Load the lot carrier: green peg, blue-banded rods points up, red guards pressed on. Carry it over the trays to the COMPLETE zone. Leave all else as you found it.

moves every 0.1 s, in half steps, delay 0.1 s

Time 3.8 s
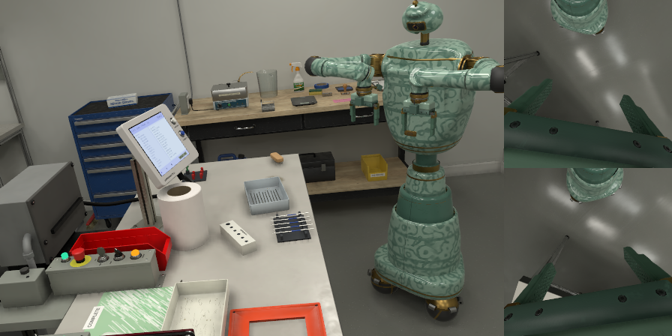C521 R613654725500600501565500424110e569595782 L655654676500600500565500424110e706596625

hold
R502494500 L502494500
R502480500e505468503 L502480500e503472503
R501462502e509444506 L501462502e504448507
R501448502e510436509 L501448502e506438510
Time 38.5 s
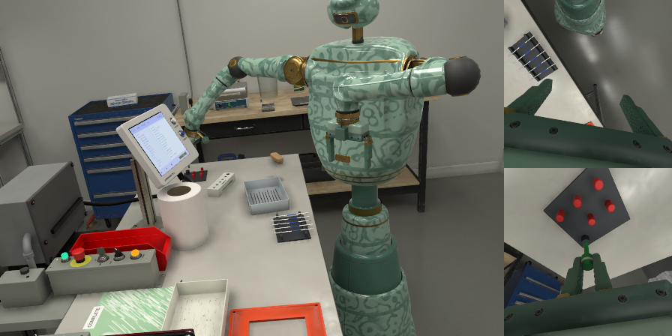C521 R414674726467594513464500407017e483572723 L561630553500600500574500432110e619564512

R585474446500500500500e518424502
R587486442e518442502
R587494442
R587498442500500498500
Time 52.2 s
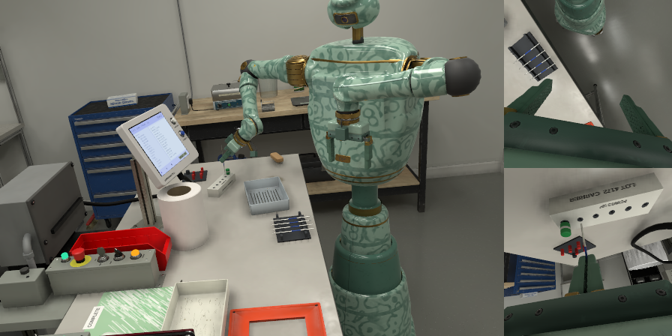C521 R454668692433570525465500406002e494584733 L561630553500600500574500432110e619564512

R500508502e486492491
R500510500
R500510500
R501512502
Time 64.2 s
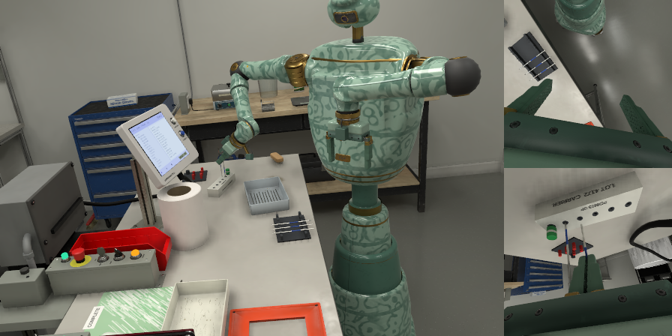C521 R451668686436571531457501410002e484582724 L561630553500600500574500432110e619564512

R502508500e495502495
R501510502500500500500e495504495
R500510502e495504495
R500510500e495506495
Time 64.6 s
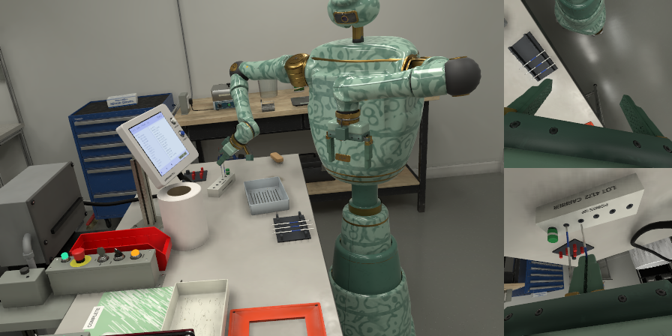C521 R452669686436571531457500410002e483583723 L561630553500600500574500432110e619564512

R500510500e495506495
R502512500e495506495
R500512498e494506490
R500512500
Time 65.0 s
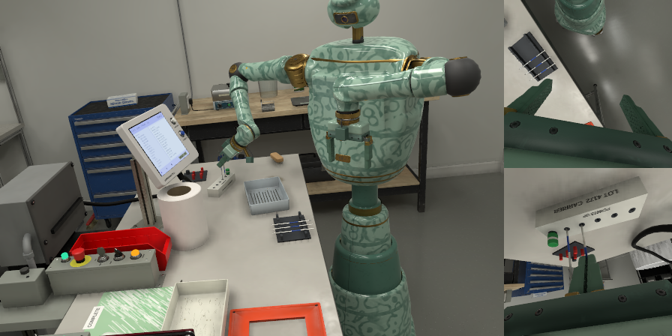C521 R451671686436571531457500410002e482584722 L561630553500600500574500432110e619564512

R500510500
R502510500
R502512500e498508500
R500512502e497508495
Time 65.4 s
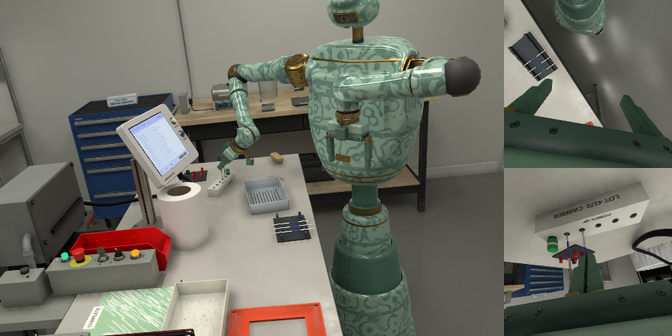C521 R451674686437571531457500410002e481585720 L561630553500600500574500432110e619564512

R500510502e497506495
R500510500e497504495
R502512500e497508495
R502512500e499508496
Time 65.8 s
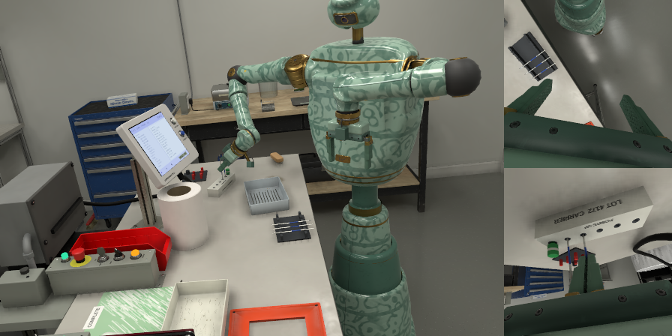C521 R451676686437571531457500410002e480586720 L561630553500600500574500432110e619565512

R502510500e502510499
R502508500e504512501
Re509514506
hold
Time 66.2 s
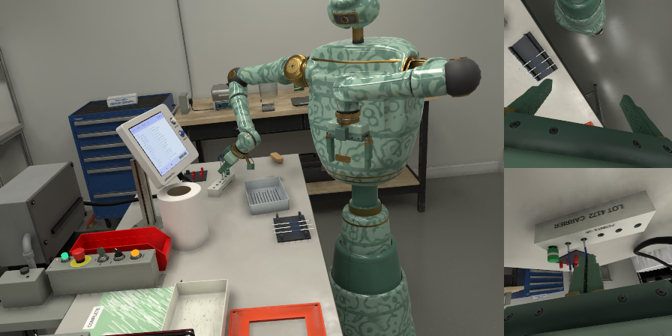C521 R451678686436570531457500410002e481588720 L561630553500600500574500432110e619565512

hold
hold
R500500500500500500500
hold
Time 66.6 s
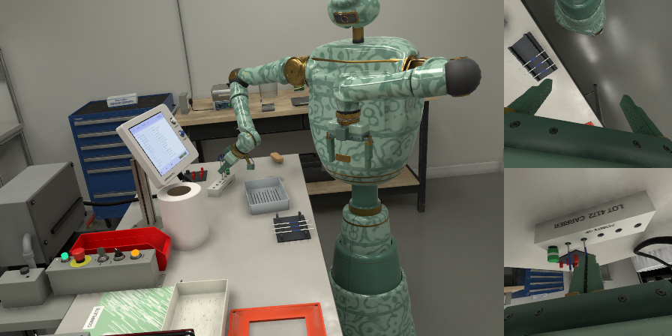C521 R451678686436570531457500410002e481589720 L561630553500600500574500432110e619564512

hold
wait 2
R500500500500500500514
hold
hold
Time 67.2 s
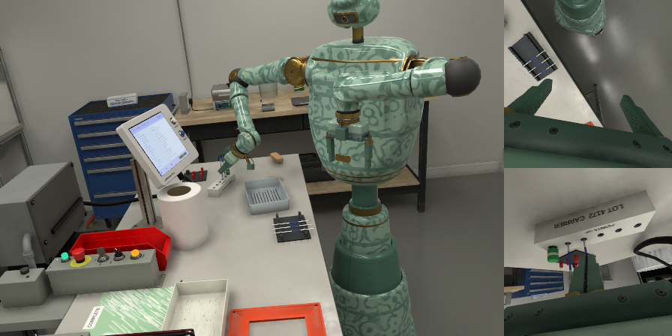C521 R451678685436570531457500410006e481589720 L561630553500600500574500432110e619564512

hold
R514492495497498493500
R533480483495496485500
R551476458494494474500
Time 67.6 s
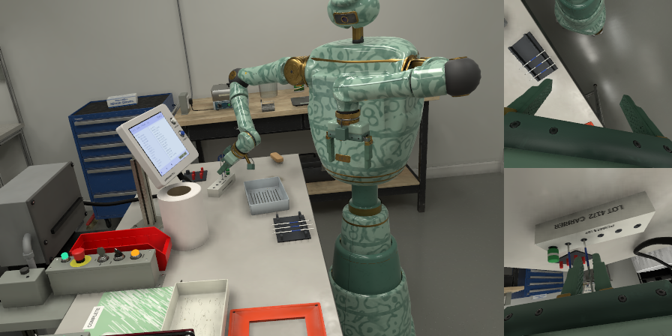C521 R452678685437572530457500410016e481588720 L561630553500600500574500432110e619564512

R558488429493492468500
R558498409492490463503
R558504401493490461500
R559504399493490461500
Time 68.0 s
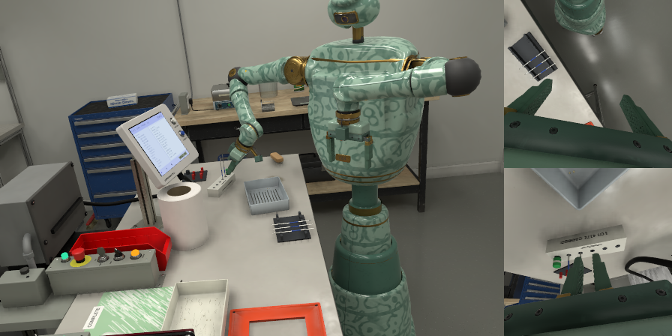C521 R464675672452585523463505407017e480589719 L561630553500600500574500432110e619564512

R559504397493492461500
R561502397491492461500
R559502399491490461500
R558502401490490463500
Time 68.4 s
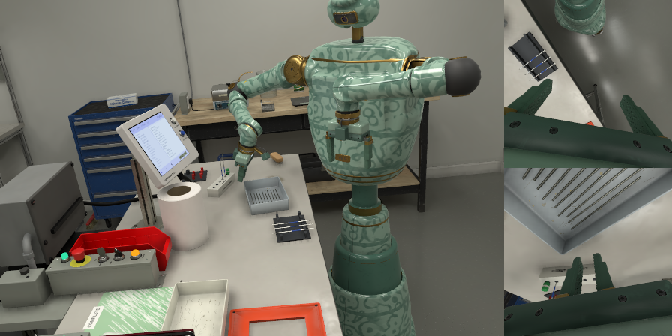C521 R476676651477596516471509405019e478604711 L561630553500600500574500432110e619564512

R560500401492490463500
R560500401492490463500
R560500401492492463500
R560498403492492463500
